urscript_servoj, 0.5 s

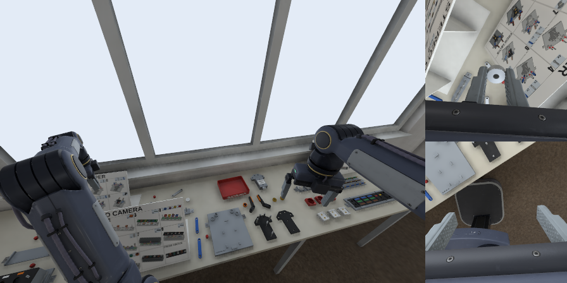R joints -13 8 5 91 -20 88 20, 401 -197 428, 0 0 -100, 0 -100 0, 110. L joints 31 21 -27 67 -2 77 87, 342 619 327, 0 0 -100, 62 79 0, 24. Torso joints 596. Base. Camera 61 21 830, 81 20 -55, 24 -97 0
servoj([-0.2353, 0.1395, 0.0857, 1.5918, -0.3433, 1.5288, 0.3558]) # right
rq_move(0) # right
servoj([0.5467, 0.3735, -0.4735, 1.1696, -0.0262, 1.3467, 1.5120]) # left
rq_move(200) # left
set_torso([0.596])
set_base([0.000, 0.000, 0.0000])

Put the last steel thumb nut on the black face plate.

servoj([-0.2320, 0.1394, 0.0835, 1.5912, -0.3428, 1.5275, 0.3505]) # right
servoj([0.5417, 0.3697, -0.4735, 1.1739, -0.0295, 1.3455, 1.5165]) # left
rq_move(255) # left
set_base([-0.023, 0.064, 0.2395])
